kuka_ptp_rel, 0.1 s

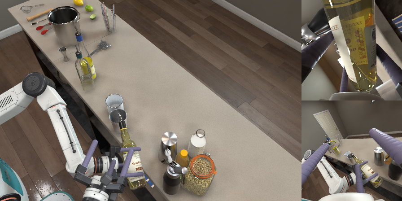R joints 148 104 84 127 101 60 -43, 466 -345 407, 80 59 -7, 56 -71 44, 116. L joints 110 -6 77 101 8 84 -29, 576 -308 108, 84 -42 -34, -15 42 -90, 103. Torso joints 774. Camera 332 -697 1159, 38 46 -80, 77 -64 0

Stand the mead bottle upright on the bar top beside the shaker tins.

L: PTP_REL {A1 1.18, A2 -0.80, A3 -0.78, A4 -0.44, A5 1.40, A6 0.39, A7 -2.35}
L: GRIP(93.4)
